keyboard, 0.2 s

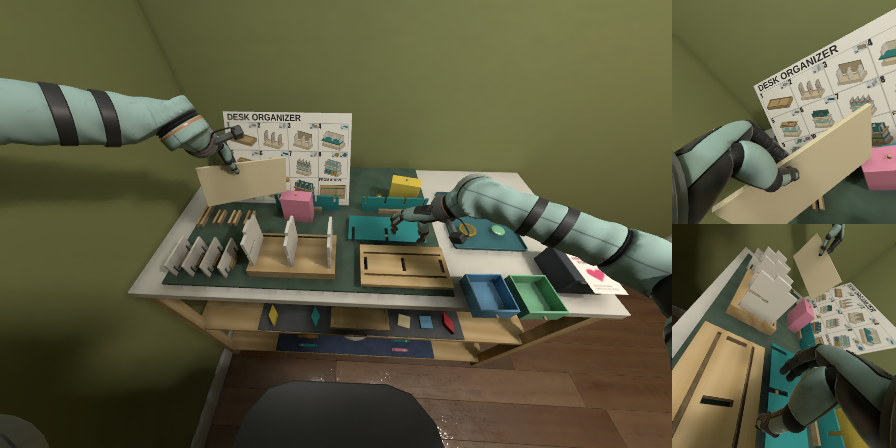R 186 469 369, 0 100 0, -85 0 53, 54, tips 12 6 104, 17 73 105, 3 73 105. L -257 336 482, 20 97 12, 42 3 -91, 1, tips 12 -32 104, 14 -45 106, 3 -45 105. Base. Camera 1381, 0 75 66, 100 0 0

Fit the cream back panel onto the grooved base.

L> d20 f1 s1 e6 x1
